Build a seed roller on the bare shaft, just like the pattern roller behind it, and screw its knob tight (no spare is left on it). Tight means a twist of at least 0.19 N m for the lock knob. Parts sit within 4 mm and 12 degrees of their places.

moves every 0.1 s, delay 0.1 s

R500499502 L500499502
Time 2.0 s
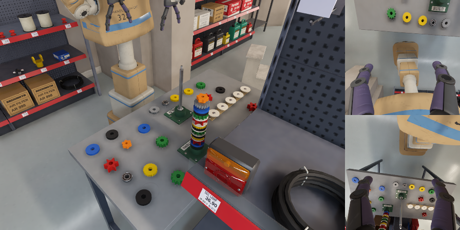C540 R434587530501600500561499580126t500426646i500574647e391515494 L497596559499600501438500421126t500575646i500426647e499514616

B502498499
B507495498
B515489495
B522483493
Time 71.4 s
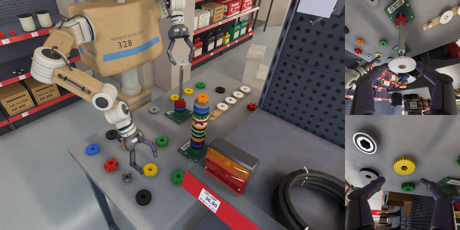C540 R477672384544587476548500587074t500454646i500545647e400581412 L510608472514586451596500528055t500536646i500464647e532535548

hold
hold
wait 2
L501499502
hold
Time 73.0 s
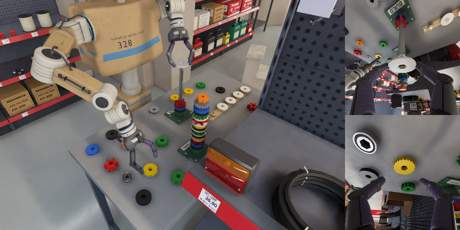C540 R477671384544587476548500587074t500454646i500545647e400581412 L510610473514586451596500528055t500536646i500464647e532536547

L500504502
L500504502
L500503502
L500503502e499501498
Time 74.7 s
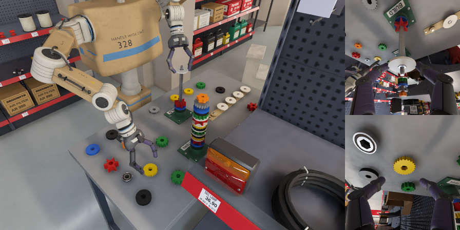C540 R477671384544587476548500587074t500454646i500545647e400581412 L510618473514586451596500528055t500535646i500464647e533540545

L499523502
L499527502
L499527502
L500527502e503516490
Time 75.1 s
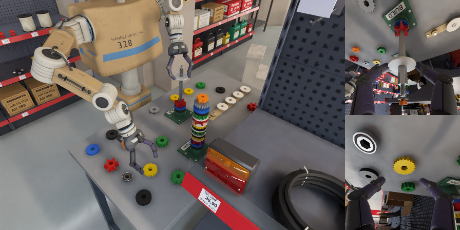C540 R477672384544587476548500587074t500454646i500545647e400581412 L510628472514586451596500528055t500535646i500464647e535545541

L500527502
L500527502
L500527502
L500526502
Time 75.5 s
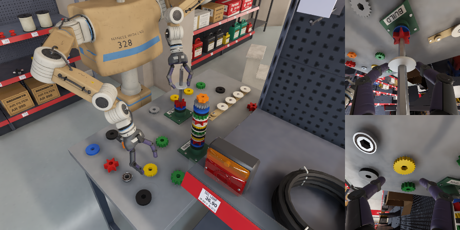C540 R477672384544587476548500587074t500454646i500545647e400581412 L510640473514586451596500528055t500535646i500464647e536552537

L500527502
L500526502
L500524502
L500520502
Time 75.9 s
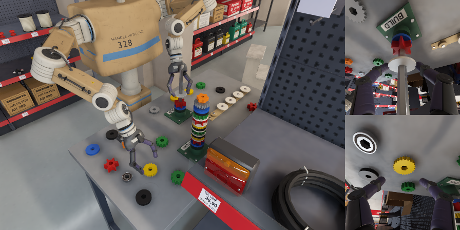C540 R477672384544587476548500587074t500454646i500545647e400580412 L510650473514586451596500528055t500535646i500464647e537561534

L499518502e500513496
L499513502
L500509502
hold
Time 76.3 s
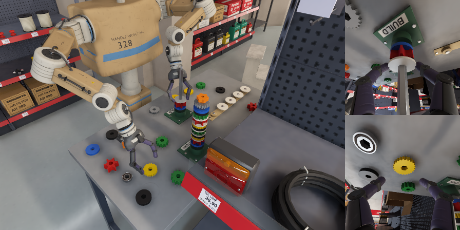C540 R477672384544587476548500587074t500454646i500545647e400581412 L510659473514586451596500528055t500535646i500464647e537566532

L500501502
hold
hold
Lt500493499i500511498
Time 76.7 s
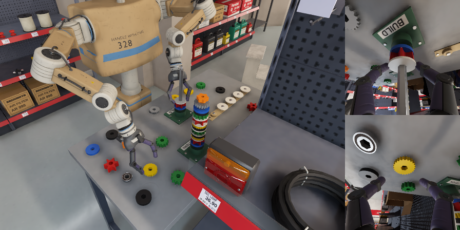C540 R477671384544587476548500587074t500454646i500545647e400581412 L510661473514586451596500528055t500535646i500464647e537568531

Lt500498500i500504500
Lt500501500i500499500
Lt500503500i500497500
Lt500505500i500495500
Lt500510500i500491500
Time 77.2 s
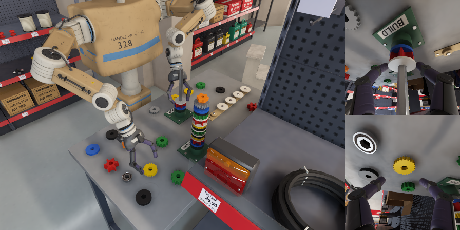C540 R477672384544587476548500587074t500454646i500545647e400581412 L510661473514586451596500528060t500538646i500462647e537568532

Lt500507500i500493500
Li500496500
L499498502
L498496506
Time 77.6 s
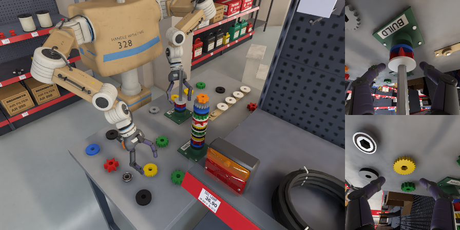C540 R477672384544587476548500587074t500454646i500545647e400581412 L510660473514586451596500528074t500545646i500455647e537568532

L497493511
L496491516
L494489519
L494487521
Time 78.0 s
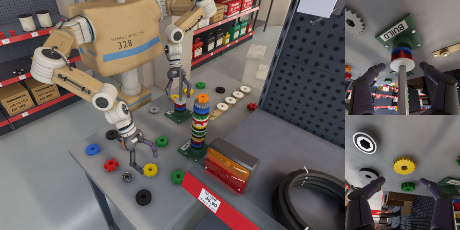C540 R477672384544587476548500587074t500454646i500545647e400581412 L509658477514586451596500528074t500545646i500455647e537566532

L493486523
L493486523
L494488520
L497492513
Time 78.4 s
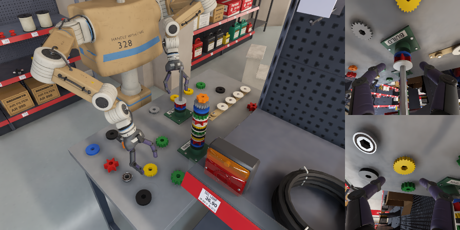C540 R477671384544587476548500587074t500454646i500545647e400581412 L506653486514586451596500528074t500545646i500455647e537560534

hold
hold
hold
L499499502
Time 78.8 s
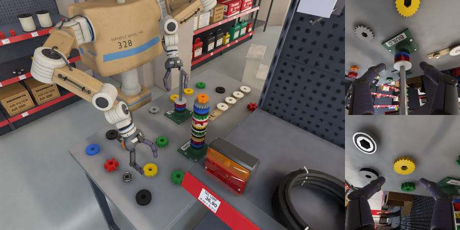C540 R477672384544587476548500587074t500454646i500545647e400581412 L506652488514586451596500528074t500545646i500455647e536558534

hold
L503500504
L510501509
L519503515500501500500e520504520
L528505520
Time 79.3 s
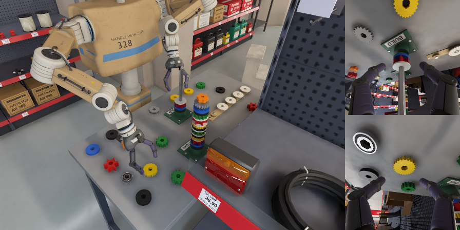C540 R477672384544587476548500587074t500454646i500545647e400581412 L507652489514586451596500528074t500545646i500455647e538559536

L534506523500502500500
L538507526500504500500
L540508528500505500500
L542509529500505500500e531522575
